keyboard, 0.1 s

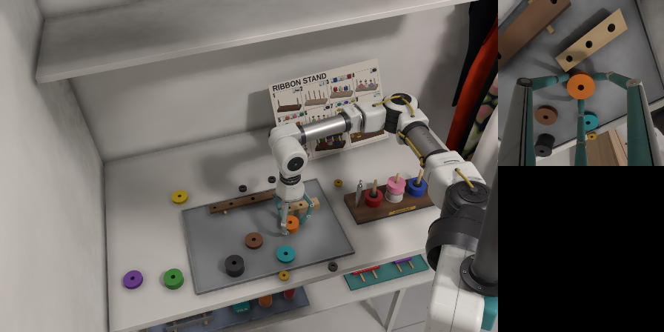R 56 1108 868, 0 100 0, 64 0 -77, 55, tips 0 -34 200, 29 17 200, -30 17 199. Base. Camera 1133, -5 70 71, 100 7 0

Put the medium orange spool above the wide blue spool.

> x20 thumb 0 11 -1 index -13 -7 -2 middle 13 -7 -2
